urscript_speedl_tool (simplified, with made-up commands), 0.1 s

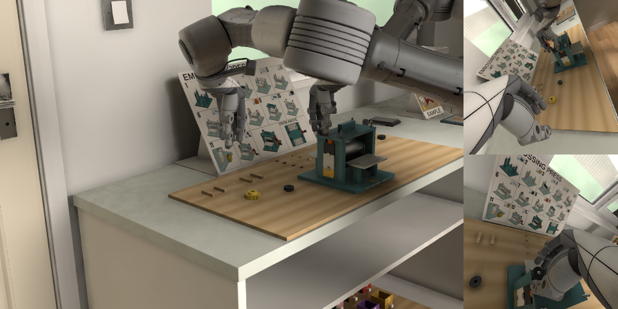R 207 369 1427, 1 100 0, -19 0 98, 30, tips 15 27 134, 26 73 135, 7 73 135, -11 43 70. L -9 323 1185, 0 100 0, -27 0 -96, 29, tips 15 -28 134, 25 -74 135, 7 -74 135, -12 -74 131. Base. Camera 1281, -1 29 96, 100 3 0

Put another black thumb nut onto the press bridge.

right: speedl(in_tool([-0.002, 0.000, -0.006, -0.01, 0.04, -1.55]), a=5)
right: rq_move(185)
right: set_thumb([0.000, 0.000, 0.000])
right: set_index([0.000, 0.000, 0.000])
right: set_middle([0.000, 0.000, 0.000])
right: set_ring([0.000, 0.000, 0.000])
left: speedl(in_tool([0.000, 0.000, 0.000, 0.00, 0.00, 0.00]), a=5)
left: rq_move(183)
left: set_thumb([0.000, 0.000, 0.000])
left: set_index([0.000, 0.000, 0.000])
left: set_middle([0.000, 0.000, 0.000])
left: set_ring([0.000, 0.000, 0.000])
set_base([0.000, 0.000, 0.00])
